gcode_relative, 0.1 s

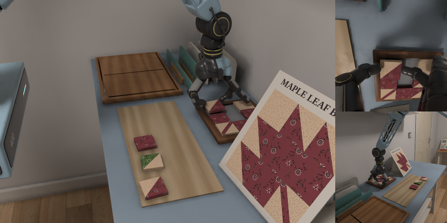R 728 275 43, 8 0 -100, 100 1 8, 47, tips 0 -37 159, 30 113 167, 0 34 160, -30 112 167. Camera 332 -595 598, 22 82 -53, 97 -26 1

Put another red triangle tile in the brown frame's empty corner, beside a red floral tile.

G91 G1 X0.4 Y0.1 Z-1.9 A0.0 B0.0 C0.0 S32.1
